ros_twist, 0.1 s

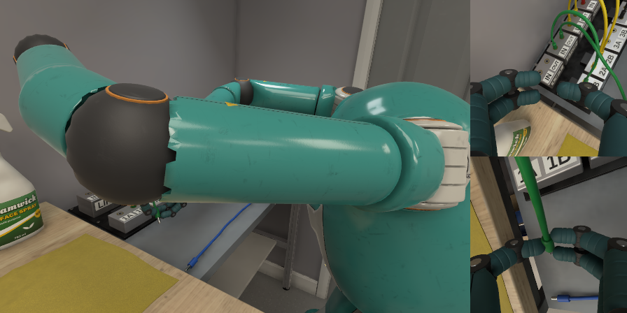R 509 94 915, 36 20 -91, -45 -82 -36, 6, tips 0 -12 129, 12 10 130, -12 12 131. L 656 103 1095, 34 -63 -70, -94 -21 -27, 16, tips 0 17 130, 12 -16 131, -12 -16 131. Base. Camera 208 588 1262, 21 -92 -33, -97 -23 3

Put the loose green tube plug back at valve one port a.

right_twist: {linear: {x: 0.033, y: -0.008, z: 0.009}, angular: {x: -0.24, y: -0.14, z: -0.09}}
right_gripper: {position: 0.000}
right_thumb: {thumb_x: 0.000, thumb_y: 0.000, thumb_z: 0.000}
right_index: {index_x: 0.000, index_y: 0.000, index_z: 0.000}
right_middle: {middle_x: 0.000, middle_y: 0.000, middle_z: 0.000}
left_twist: {linear: {x: 0.000, y: 0.000, z: 0.000}, angular: {x: 0.00, y: 0.00, z: 0.00}}
left_gripper: {position: 0.017}
left_thumb: {thumb_x: 0.000, thumb_y: 0.000, thumb_z: 0.000}
left_index: {index_x: 0.000, index_y: 0.000, index_z: 0.000}
left_middle: {middle_x: 0.000, middle_y: 0.000, middle_z: 0.000}
cmd_vel: {linear: {x: 0.000, y: 0.000}, angular: {z: 0.00}}
